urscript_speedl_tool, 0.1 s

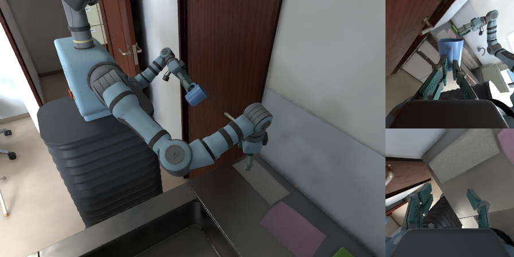R 187 606 612, 5 95 32, -2 32 -95, 78. L -18 559 1022, 47 31 -83, -44 -73 -52, 10. Camera 745, 0 62 78, 100 0 0

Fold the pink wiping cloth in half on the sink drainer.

speedl(in_tool([0.133, 0.243, 0.068, -0.36, 0.30, -0.04]), a=5) # right
rq_move(90) # right
speedl(in_tool([-0.067, -0.051, 0.007, 0.08, 0.05, 1.42]), a=5) # left
rq_move(255) # left
